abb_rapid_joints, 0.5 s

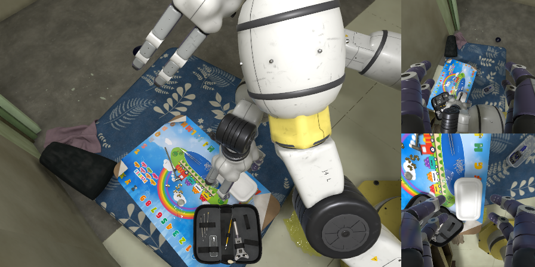R joints 121 7 -85 83 -83 98 14, 765 65 448, -1 -1 -100, -46 -89 1, 124, tips 29 -74 234, 29 75 234, -29 74 235, -29 -75 235. L joints 142 -10 -45 40 52 -109 123, 946 -46 975, 57 -8 -82, -15 -99 -1, 202, tips 29 117 235, 29 -117 235, -29 -117 235, -29 117 235. Torso joints 46. Camera 683 406 1454, 23 -41 -88, -94 -33 -9
T_ROB_R: MoveAbsJ [121.1,6.7,-84.7,82.8,-83.2,97.6,14.0], vmax, fine, tool0;
T_ROB_R: g_MoveTo 123.6;
T_ROB_R: Set_thumb [29.3,-74.5,234.3];
T_ROB_R: Set_index [29.5,74.8,234.4];
T_ROB_R: Set_middle [-29.5,74.3,234.7];
T_ROB_R: Set_ring [-29.5,-74.7,234.7];
T_ROB_L: MoveAbsJ [142.5,-10.2,-45.2,39.7,52.0,-109.2,122.5], vmax, fine, tool0;
T_ROB_L: g_MoveTo 201.7;
T_ROB_L: Set_thumb [29.5,116.8,234.5];
T_ROB_L: Set_index [29.5,-116.8,234.5];
T_ROB_L: Set_middle [-29.5,-116.8,234.5];
T_ROB_L: Set_ring [-29.5,116.8,234.5];
Set_torso [45.8];

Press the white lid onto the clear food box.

T_ROB_R: MoveAbsJ [119.5,7.4,-85.5,84.3,-84.5,96.0,15.2], vmax, fine, tool0;
T_ROB_R: g_MoveTo 123.8;
T_ROB_R: Set_thumb [29.3,-74.4,234.3];
T_ROB_R: Set_index [29.5,75.3,234.6];
T_ROB_R: Set_middle [-29.5,74.7,234.7];
T_ROB_R: Set_ring [-29.5,-74.5,234.9];
